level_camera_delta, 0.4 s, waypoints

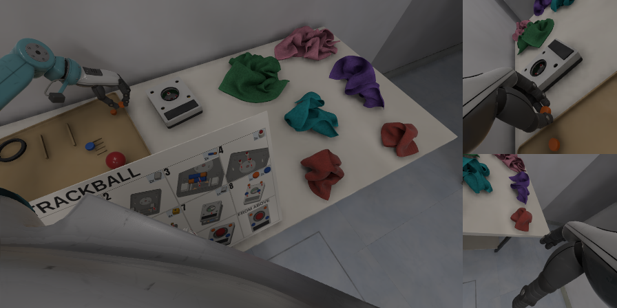R 499 381 105, 0 100 0, 34 0 94, 96, tips 15 -12 123, 21 106 124, 4 106 125. L -345 507 476, 3 100 1, -82 3 -57, 11, tips 15 -33 124, 24 -58 125, 7 -58 126. Base. Head 20 60. Camera 570, 0 87 50, 100 0 0

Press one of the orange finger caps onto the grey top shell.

R500501500500500500500 L568499567501500500489t500489497i499505499m500506498 B500500500 E500500
